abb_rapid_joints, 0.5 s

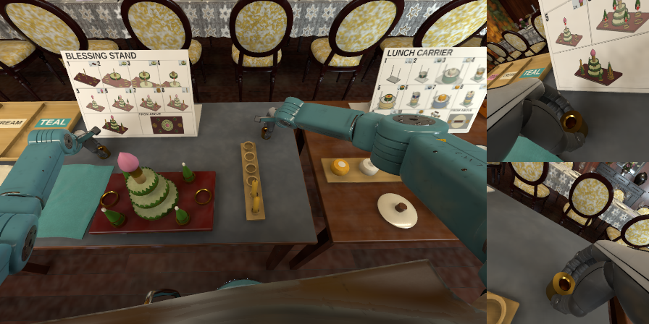R joints 68 21 -90 52 -138 38 -106, 653 -177 31, 5 20 -98, 97 -26 0, 33, tips 16 24 124, 21 72 125, 4 71 125. L joints 46 26 -18 43 21 -44 40, 642 433 30, 15 -20 -97, -79 -61 0, 32, tips 15 -24 124, 21 -72 125, 4 -71 125. Torso joints 364. Base. Head -8 55. Camera 121 -10 609, 57 -8 -82, -14 -99 0
T_ROB_R: MoveAbsJ [68.3,21.1,-90.4,52.1,-137.7,38.3,-105.8], vmax, fine, tool0;
T_ROB_R: g_MoveTo 32.7;
T_ROB_R: Set_thumb [15.5,23.8,123.9];
T_ROB_R: Set_index [21.4,72.4,124.9];
T_ROB_R: Set_middle [3.8,70.7,125.1];
T_ROB_L: MoveAbsJ [46.3,26.4,-18.1,43.0,21.4,-44.2,39.7], vmax, fine, tool0;
T_ROB_L: g_MoveTo 32.5;
T_ROB_L: Set_thumb [15.5,-23.7,124.2];
T_ROB_L: Set_index [21.3,-71.6,125.0];
T_ROB_L: Set_middle [3.9,-70.8,124.9];
Set_torso [364.3];
Set_base [0.0,0.0,0.0];
Set_head [-8.0,55.0];

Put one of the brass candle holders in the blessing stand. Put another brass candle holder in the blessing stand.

T_ROB_R: MoveAbsJ [69.3,22.6,-90.3,55.3,-137.8,40.2,-105.0], vmax, fine, tool0;
T_ROB_R: g_MoveTo 17.6;
T_ROB_R: Set_thumb [16.1,37.4,120.5];
T_ROB_R: Set_index [20.9,64.6,123.7];
T_ROB_R: Set_middle [4.1,65.4,123.8];
T_ROB_L: MoveAbsJ [45.3,27.3,-17.8,46.7,21.2,-46.7,40.6], vmax, fine, tool0;
T_ROB_L: g_MoveTo 18.0;
T_ROB_L: Set_thumb [16.4,-36.3,121.3];
T_ROB_L: Set_index [21.0,-64.3,123.3];
T_ROB_L: Set_middle [4.2,-65.5,123.2];
Set_base [0.0,-0.1,0.0];
